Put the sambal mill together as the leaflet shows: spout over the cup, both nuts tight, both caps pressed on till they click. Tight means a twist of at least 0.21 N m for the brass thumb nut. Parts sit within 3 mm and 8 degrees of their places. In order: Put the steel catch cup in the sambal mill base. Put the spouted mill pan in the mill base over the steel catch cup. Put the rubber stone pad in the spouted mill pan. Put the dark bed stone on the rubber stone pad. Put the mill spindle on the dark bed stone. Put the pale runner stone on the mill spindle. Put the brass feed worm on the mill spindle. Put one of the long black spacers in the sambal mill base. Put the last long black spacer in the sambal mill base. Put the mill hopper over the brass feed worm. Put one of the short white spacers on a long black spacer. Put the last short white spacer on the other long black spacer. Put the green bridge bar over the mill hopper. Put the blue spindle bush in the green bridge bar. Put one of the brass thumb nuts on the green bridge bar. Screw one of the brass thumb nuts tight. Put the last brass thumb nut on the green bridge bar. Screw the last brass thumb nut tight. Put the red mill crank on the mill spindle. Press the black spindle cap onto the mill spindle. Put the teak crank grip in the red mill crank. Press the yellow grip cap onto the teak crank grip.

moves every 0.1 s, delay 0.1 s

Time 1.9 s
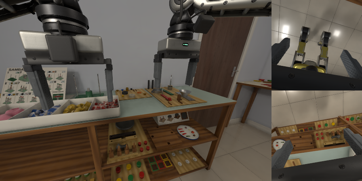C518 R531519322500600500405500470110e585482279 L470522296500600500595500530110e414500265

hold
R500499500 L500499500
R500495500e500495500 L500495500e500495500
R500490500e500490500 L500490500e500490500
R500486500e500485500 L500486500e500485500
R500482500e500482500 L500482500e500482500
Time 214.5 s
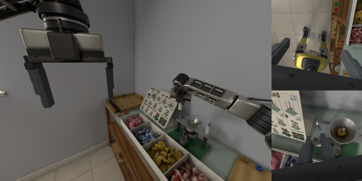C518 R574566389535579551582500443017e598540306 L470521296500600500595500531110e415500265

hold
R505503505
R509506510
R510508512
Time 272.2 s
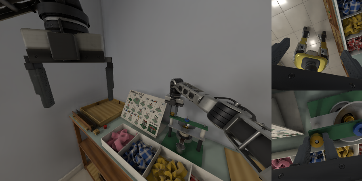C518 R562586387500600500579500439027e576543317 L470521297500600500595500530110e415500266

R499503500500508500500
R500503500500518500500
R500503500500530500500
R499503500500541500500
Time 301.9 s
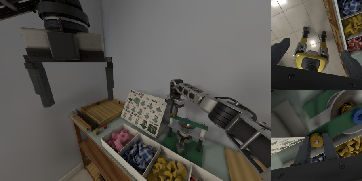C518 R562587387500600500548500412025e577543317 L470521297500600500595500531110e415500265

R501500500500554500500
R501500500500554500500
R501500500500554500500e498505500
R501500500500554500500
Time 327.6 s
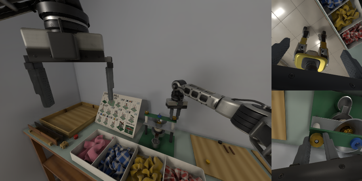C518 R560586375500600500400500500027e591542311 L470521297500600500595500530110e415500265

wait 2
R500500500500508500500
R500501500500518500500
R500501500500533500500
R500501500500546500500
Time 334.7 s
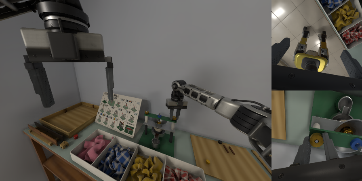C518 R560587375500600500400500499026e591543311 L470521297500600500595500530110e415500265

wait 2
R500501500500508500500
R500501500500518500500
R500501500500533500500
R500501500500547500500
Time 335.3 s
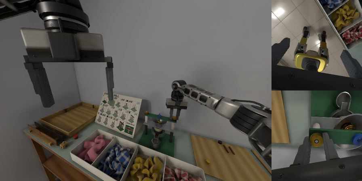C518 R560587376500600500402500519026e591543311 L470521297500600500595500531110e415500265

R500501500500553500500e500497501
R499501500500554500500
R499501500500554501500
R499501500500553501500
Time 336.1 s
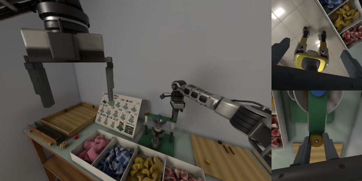C518 R560587375500600500524500597026e591543311 L470521297500600500595500531110e415500266

R499501501500554500500
R499501502500554500500
R499501502500554500500
R500501502500554500500
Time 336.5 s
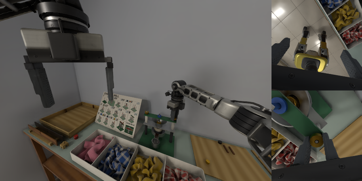C518 R560587375500600500588500548025e590544311 L470521297500600500595500531110e415500266

R500501501501554500500
R500501501501554500500
R500500501500554500500
R500500501500554500500
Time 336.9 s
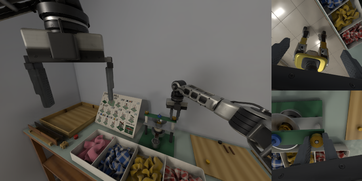C518 R560587375500600500595500468025e590545311 L470521297500600500595500531110e415500266

R500500501500554500500
R500500501500554500500
R500500501500554500500
R500500501500554500500
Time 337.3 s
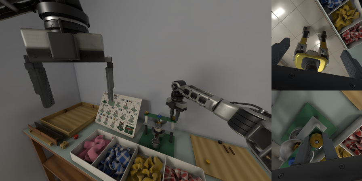C518 R560587375500600500541500409025e590546311 L470521297500600500595500531110e415500266

R500500501500554500500
R500500501500554500500
R500500501500554500500e500499500
R500500501500550500515
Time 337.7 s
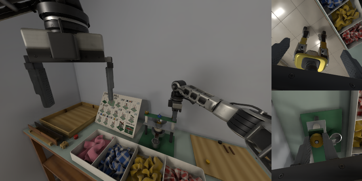C518 R560587375500600500461500408025e590547311 L470521297500600500595500531110e415500266

R500500501500531500510
hold
hold
hold
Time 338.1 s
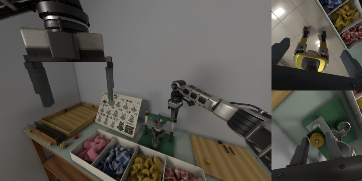C518 R560587375500600500430500429035e590546311 L470521297500600500595500530110e415500265

hold
R500500500500478500500
R500500500500457500500
R500500500500450500500
R500500500500449500500
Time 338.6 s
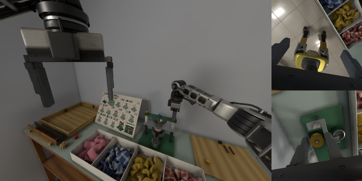C518 R560587375500600500465500406035e590546311 L470521297500600500595500530110e415500265

R500500500500449500500
R500500500500449500500
R500500500500448500500
R500500500501448500500
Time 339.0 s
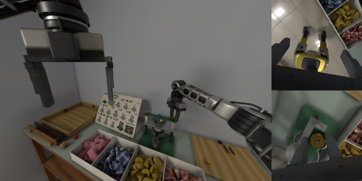C518 R560587375500600500541500409035e590545311 L470521297500600500595500530110e415500265

R500500500501449500500
R501500500500449500500
R501500500500449500500
R500500500500449500500
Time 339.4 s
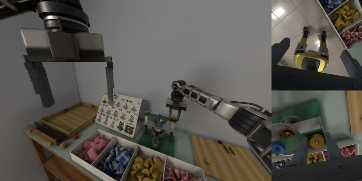C518 R560587375500600500594500465035e590545311 L470521297500600500595500530110e415500265

R500500500500449500500
R499500500500449500500
R500500500500449500500
R500500500500449500500
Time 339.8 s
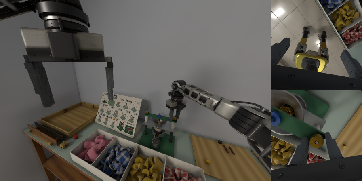C518 R560587375500600500591500541035e590544311 L470521297500600500595500531110e415500265

R500500500500449500500
R500500500500449500500
R500500500500449500500
R500500500501449500500
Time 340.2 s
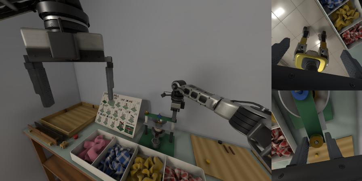C518 R560587375500600500535500594035e590544311 L470521297500600500595500531110e415500265

R500500500501449500500
R501500500500448500500
R500500501500448500500
R499500501500449500500
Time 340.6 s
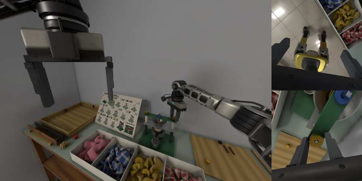C518 R560587375500600500458500591035e591544311 L470521297500600500595500530110e415500265

R500500500500449499500
R500500500500449499500
R500500500500449500500
R500500500500452500500
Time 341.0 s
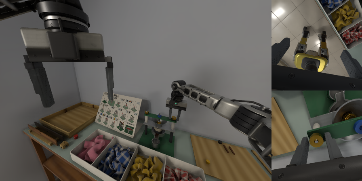C518 R560587376500600500406500535035e590543311 L470521297500600500595500530110e415500265

R501500500500471500500
R500500500500490500500
hold
R500500500500500500465
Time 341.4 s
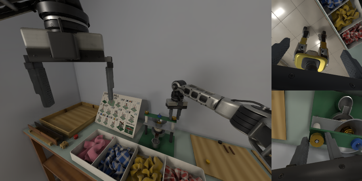C518 R560587376500600500400500499035e591543311 L470521297500600500595500531110e415500265

hold
hold
hold
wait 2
R500500500500508500500
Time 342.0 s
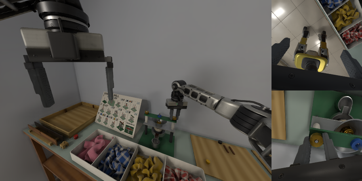C518 R560587376500600500400500499025e591543311 L470521297500600500595500530110e415500265

R500501500500519500500
R500501500500533500500
R500501500500546500500e501496500
R500501500500553500500
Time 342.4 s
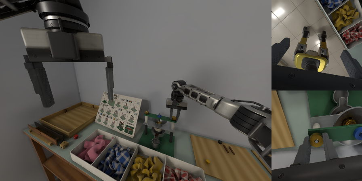C518 R560587376500600500407500537025e591543311 L470521297500600500595500530110e415500266

R499501500500554500500
R499501500500554501500
R499501500500553501500
R499501500500553500500
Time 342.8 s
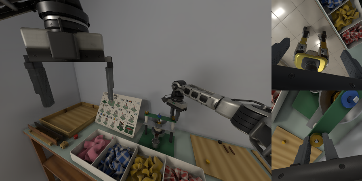C518 R560587375500600500464500593025e591542311 L470521297500600500595500531110e415500266

R499501501500554500500
R499501501500554500500
R499501502500554500500
R499501502500554501500
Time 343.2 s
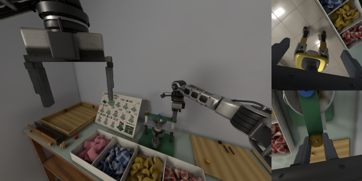C518 R560587375500600500544500590025e591543311 L470521297500600500595500531110e415500266

R499501502501554501500
R499501502501554500500
R500500502500554500500
R500500503500554500500
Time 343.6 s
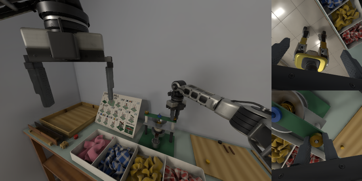C518 R560587375500600500596500529025e591544311 L470521297500600500595500530110e415500266

R500500503501554500500
R500500503501554500500
R501500503501554500500
R501500503501554500500
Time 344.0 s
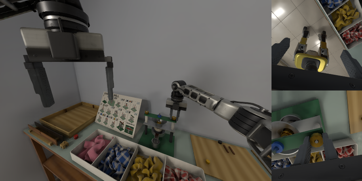C518 R560587375500600500586500449025e590545311 L470521297500600500595500530110e415500266

R501500503501554500500
R501500503501554500500
R502500502500554500500
R502500502500554500500
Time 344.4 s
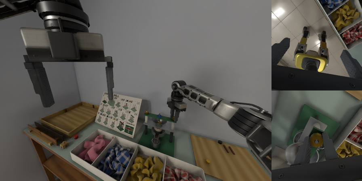C518 R560587375499600500521500402025e590546311 L470521297500600500595500530110e415500266

R502500502500554500500
R502500501500554500500
R502500501500551500515
R501500501500532500510
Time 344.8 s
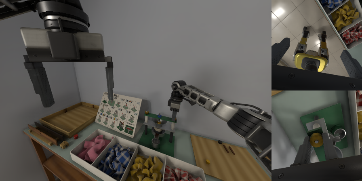C518 R560587375500600500443500417025e590547311 L470521297500600500595500530110e415500265

hold
R500500500
hold
hold
R500500500500478500500
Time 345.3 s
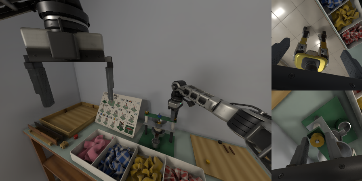C518 R560587376500600501429500429035e590547311 L470521297500600500595500530110e415500265

R500500500500457500500
R500500500500450500500
R500500500500449499500
R500500500501448499500
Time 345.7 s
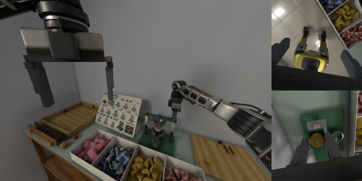C518 R560587375499600500474500404035e590546311 L470521297500600500595500530110e415500265

R500499500500448500500
R500500500500449500500
R500500500500449500500
R500500500500449500500
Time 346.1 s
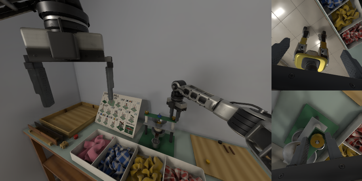C518 R560587375500600500550500413035e590546311 L470521297500600500595500531110e415500265

R500500500500449500500
R500500500500449500500
R500500500500449500500
R500500500500449500500
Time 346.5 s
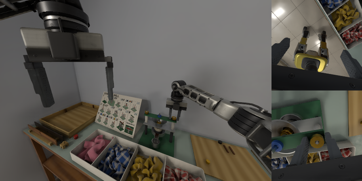C518 R560587375500600500597500474035e590545311 L470521297500600500595500531110e415500265

R500500500501449500500
R500500500501449500500
R500500500500449500500
R500500500500449500500e501495500
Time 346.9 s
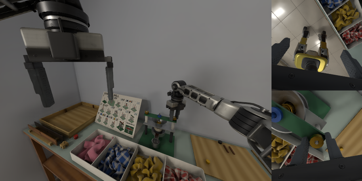C518 R560587375500600501587500550035e591545311 L470521297500600500595500530110e415500265

R500500500500449500500
R500499500500449500500
R500500500500448500500
R500500500500448500500
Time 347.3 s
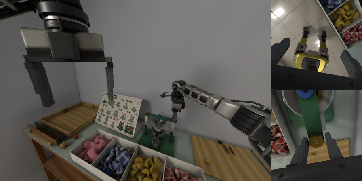C518 R560587375500600500526500596035e591543311 L470521297500600500595500530110e415500265

R500500500500449500500
R500500500500449500500
R500500500500449500500
R500500500500449499500
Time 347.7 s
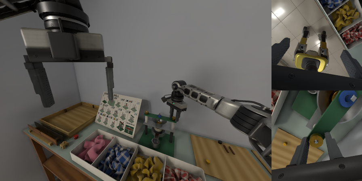C518 R560587375500600500450500587035e591543311 L470521297500600500595500530110e415500265

R500500500500449499500
R500500500500449500500
R500500500500452500500
R500500500500470500500
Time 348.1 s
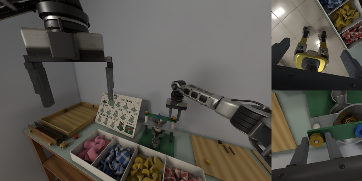C518 R560587375500600500403500526035e591543311 L470521297500600500595500531110e415500265

R500500500
hold
R500500500500500500465
hold
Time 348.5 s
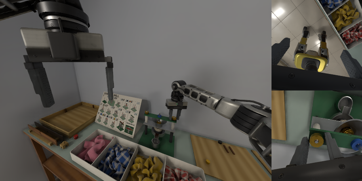C518 R560587375500600500400500500035e591543311 L470521297500600500595500531110e415500265

hold
hold
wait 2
R500501500500508500500
R500501500500518500500
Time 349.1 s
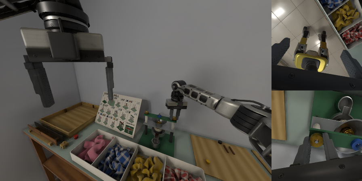C518 R560587375500600500400500501026e591543311 L470521297500600500595500531110e415500265

R500501500500533500500
R500501500500547500500
R500501500500553500500
R500501500500554500500
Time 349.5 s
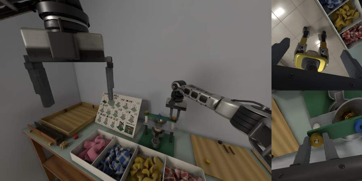C518 R560587375500600500417500555026e591543311 L470521297500600500595500530110e415500266

R500501501500554500500
R499501501500553500500
R499501501500554500500
R499501501500554500500
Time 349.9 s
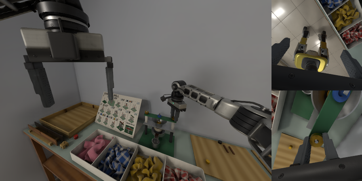C518 R560587375500600500484500599026e591544311 L470521297500600500595500530110e415500266

R499501501500554501500
R499500502500554501500e500498500
R499500502500553500500
R499501502500553500500
